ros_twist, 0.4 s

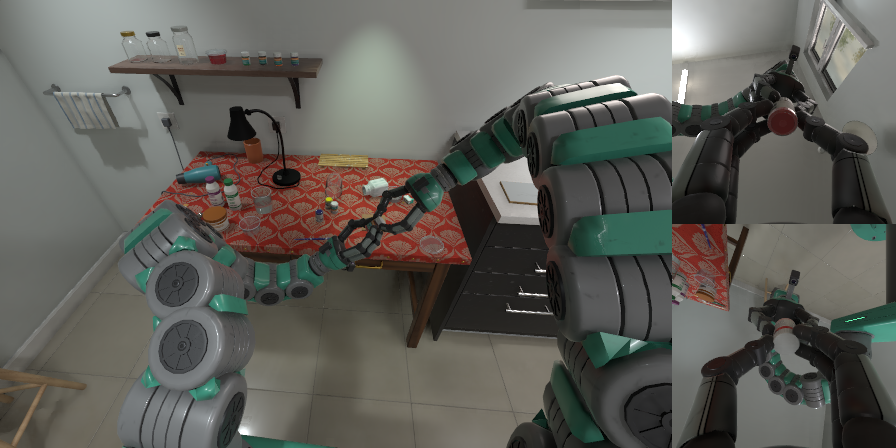R 557 -44 284, -25 75 -62, -85 -47 -23, 18, tips 0 -18 145, 12 17 146, -12 18 146. L 549 -19 264, 25 -75 62, 95 31 0, 20, tips 0 19 145, 12 -19 147, -12 -16 146. Camera 33 9 738, 74 8 -67, 11 -99 0

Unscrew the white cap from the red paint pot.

right_twist: {linear: {x: 0.000, y: -0.001, z: 0.001}, angular: {x: -0.03, y: 0.08, z: -0.06}}
right_gripper: {position: 0.004}
right_thumb: {thumb_x: 0.000, thumb_y: 0.000, thumb_z: 0.000}
right_index: {index_x: 0.000, index_y: 0.000, index_z: 0.000}
right_middle: {middle_x: 0.000, middle_y: 0.000, middle_z: 0.000}
left_twist: {linear: {x: 0.000, y: 0.000, z: 0.000}, angular: {x: 0.00, y: 0.00, z: 0.00}}
left_gripper: {position: 0.005}
left_thumb: {thumb_x: 0.000, thumb_y: 0.000, thumb_z: 0.000}
left_index: {index_x: 0.000, index_y: 0.000, index_z: 0.000}
left_middle: {middle_x: 0.000, middle_y: 0.000, middle_z: 0.000}
